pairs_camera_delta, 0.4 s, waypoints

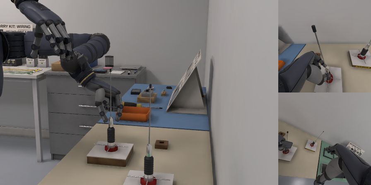R -223 -96 838, -1 97 23, 89 11 -43, 96, tips 15 -12 123, 21 106 124, 4 106 125, -13 107 122, -28 104 102. L -88 80 1041, 13 97 -20, -95 6 -31, 11, tips 15 -29 124, 15 -65 126, 7 -43 74, -10 -40 66, -22 -39 59. Camera 450, 1 -97 -23

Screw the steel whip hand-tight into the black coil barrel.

R: position x=+0 y=+1 z=-1 rotation rx=+0.1 ry=+0.0 rz=+0.0 | L: position x=-2 y=+0 z=-1 rotation rx=+0.5 ry=-20.9 rz=-5.0 grip=-1 thumb thumb_x=+0 thumb_y=+0 thumb_z=+0 index index_x=+0 index_y=+0 index_z=+0 middle middle_x=+0 middle_y=+0 middle_z=+0 ring ring_x=+0 ring_y=+0 ring_z=+0 little little_x=+1 little_y=+0 little_z=+0
